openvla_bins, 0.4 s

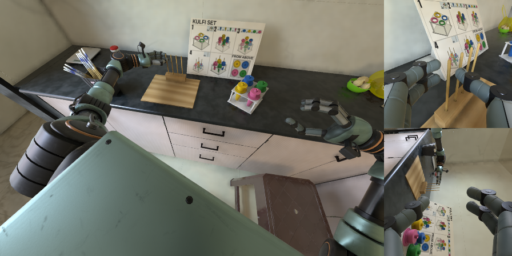R 312 -40 374, -85 -44 29, 0 -55 -84, 52, tips 0 -35 146, 12 34 147, -12 34 147. L -155 -398 729, 86 -31 41, 49 74 -47, 20, tips 0 19 145, 12 -18 147, -12 -18 147. Base. Head 32 57. Camera 544, 0 -54 -84

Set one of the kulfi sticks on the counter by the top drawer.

128 128 128 128 128 128 107 128 128 128 128 128 128 128 128 128 128 128 128 128 128 128 17 128 123 128 128 133 129 128 133 128 128 128 128 128 128
